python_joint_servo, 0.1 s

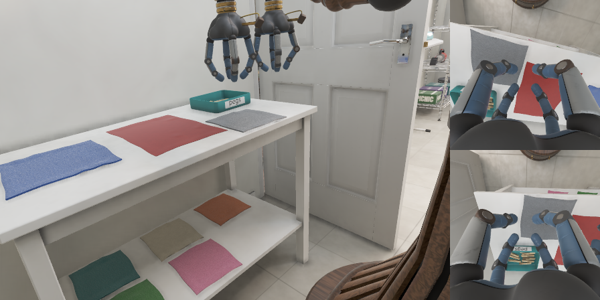R joints -76 24 81 106 -25 -108 -60, 566 -143 988, 0 0 -100, 69 73 -1, 49, tips 0 -35 179, 34 0 179, 0 34 179, -34 0 179. L joints 36 61 -106 101 58 -82 39, 578 62 987, 0 0 -100, -84 55 0, 49, tips 0 35 179, 34 0 178, 0 -34 178, -34 0 178. Torso joints 607. Camera -124 718 1107, 71 -60 -36, -67 -74 -9
right.servo_j([-1.323, 0.417, 1.417, 1.855, -0.438, -1.892, -1.039])
right.gripper.move(0.049)
right.move_thumb(0.000, -0.035, 0.179)
right.move_index(0.034, 0.000, 0.179)
right.move_middle(0.000, 0.034, 0.179)
right.move_ring(-0.034, 0.000, 0.179)
left.servo_j([0.630, 1.057, -1.857, 1.764, 1.005, -1.424, 0.675])
left.gripper.move(0.049)
left.move_thumb(0.000, 0.035, 0.179)
left.move_index(0.034, 0.000, 0.178)
left.move_middle(0.000, -0.034, 0.178)
left.move_ring(-0.034, 0.000, 0.178)
torso.move(0.607)

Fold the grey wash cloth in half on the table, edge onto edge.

right.servo_j([-1.331, 0.437, 1.421, 1.841, -0.458, -1.879, -0.981])
right.gripper.move(0.050)
right.move_thumb(0.000, -0.035, 0.178)
right.move_index(0.034, 0.000, 0.178)
right.move_middle(0.000, 0.035, 0.179)
right.move_ring(-0.034, 0.000, 0.178)
left.servo_j([0.598, 1.085, -1.875, 1.752, 1.030, -1.394, 0.544])
left.move_index(0.035, 0.000, 0.178)
left.move_ring(-0.035, 0.000, 0.178)
torso.move(0.608)
